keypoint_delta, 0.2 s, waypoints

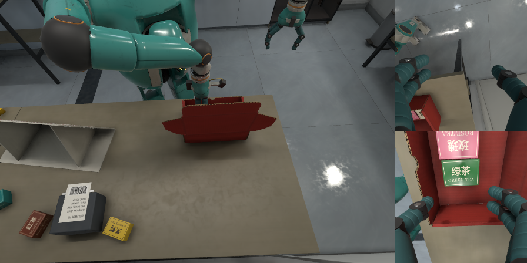R -8 582 459, 0 100 0, 6 0 -100, 76, tips 0 -48 145, 12 46 147, -12 46 147. L 327 519 719, 0 100 0, 98 0 -21, 88, tips 0 53 145, 12 -52 147, -12 -52 147. Base. Camera 1491, -3 86 51, 100 4 0

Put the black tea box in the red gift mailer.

R461494498500499496499500505t500500500i500500500m500500500 L500500500504500499495500501t500500500i500500500m500500500 B500500500
